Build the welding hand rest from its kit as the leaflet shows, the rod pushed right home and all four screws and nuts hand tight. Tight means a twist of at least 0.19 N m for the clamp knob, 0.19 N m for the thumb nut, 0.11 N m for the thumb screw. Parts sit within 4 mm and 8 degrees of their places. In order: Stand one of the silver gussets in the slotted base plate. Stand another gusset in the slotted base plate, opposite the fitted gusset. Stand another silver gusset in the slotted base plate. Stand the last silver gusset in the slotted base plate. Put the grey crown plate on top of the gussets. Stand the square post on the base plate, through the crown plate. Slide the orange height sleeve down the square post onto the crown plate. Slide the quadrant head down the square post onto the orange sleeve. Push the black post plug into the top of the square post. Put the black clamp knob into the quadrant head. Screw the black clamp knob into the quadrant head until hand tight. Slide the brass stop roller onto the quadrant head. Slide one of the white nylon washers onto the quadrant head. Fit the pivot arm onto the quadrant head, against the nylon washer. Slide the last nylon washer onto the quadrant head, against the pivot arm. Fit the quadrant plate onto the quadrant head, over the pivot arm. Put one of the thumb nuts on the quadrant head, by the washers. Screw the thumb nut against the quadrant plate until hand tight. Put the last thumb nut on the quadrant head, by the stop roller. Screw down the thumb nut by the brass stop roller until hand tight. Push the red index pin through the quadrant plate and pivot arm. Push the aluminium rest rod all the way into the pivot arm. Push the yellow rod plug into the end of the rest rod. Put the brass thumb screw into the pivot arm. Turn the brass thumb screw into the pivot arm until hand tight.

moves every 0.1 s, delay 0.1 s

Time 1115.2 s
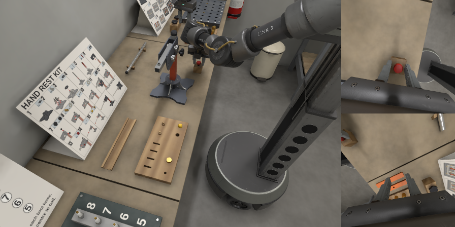C550 R517655546500600500413500549040e566549555 L536682491508597524595500468030e548611414

L500500499500500500504
L500500500500500500504
L500500500500500500504
hold
L500500500500500500504
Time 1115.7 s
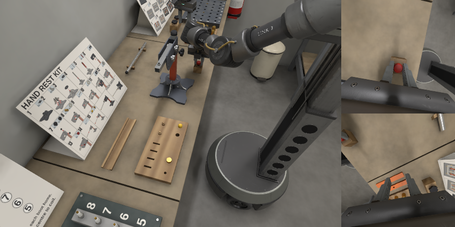C550 R517655546500600500413500549040e566549555 L536682491508597524595500468023e548611414

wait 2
L500498500
L500495500
L500494500
L500494500
L500494500
L500494499
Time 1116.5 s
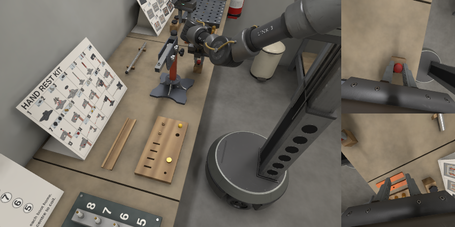C550 R517655546500600500413500549040e566549555 L536680491508597524595500468023e548611414

L500492500
L501490500
L501489500
L500489500
L500489500
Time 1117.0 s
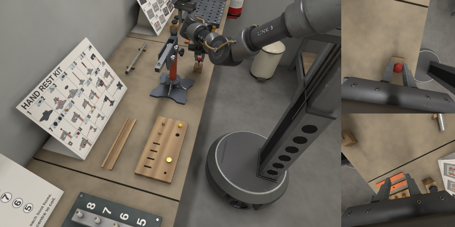C550 R517655546500600500413500549040e566549555 L537676491508597524595500468023e547610414

L500489501
L500490500
L500490500
L501493500
hold
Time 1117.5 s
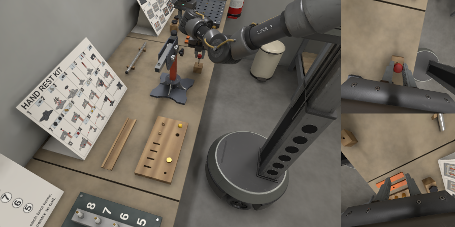C550 R517655546500600500413500549040e566549555 L536671491508597524595500468023e547609415

hold
hold
L502495498507500500500
L504491496514501500500e499518466
L505488492518501501500e498522453
